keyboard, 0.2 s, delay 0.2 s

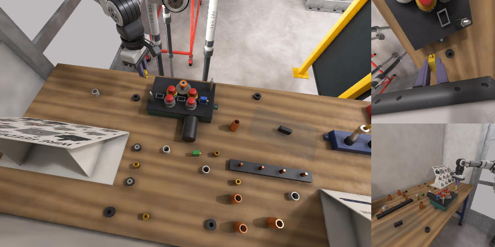R -156 491 458, 0 100 -1, -35 -1 -94, 13. Base. Camera 609, 0 90 44, 100 0 0

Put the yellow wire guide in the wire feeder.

> d39 r8 s22 q3 x6
